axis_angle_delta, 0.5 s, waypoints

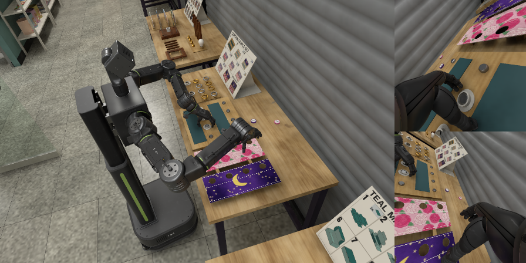R 469 -422 197, 0 0 -100, 82 57 0, 81, tips 13 -10 103, 18 89 104, 3 89 105, -11 90 102, -24 88 86. L 426 -39 14, 2 -1 -100, -85 52 -2, 65, tips 13 4 103, 20 -74 106, 5 -74 105, -9 -34 55, -18 -33 50. Base. Camera 46 -1091 1065, 21 69 -70, 91 -40 -13

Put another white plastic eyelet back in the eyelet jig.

right position: 0.0 0.0 0.0
left position: 0.6 3.7 2.7; rotation: 0.04 0.02 1.00 1.0; gripper: 5.5; thumb: -0.1 -0.8 0.1; index: 0.0 0.1 -0.1; middle: 0.0 0.3 0.0; ring: 0.0 0.1 0.1; little: 0.0 0.0 0.0
base: 0.0 0.0 0.0
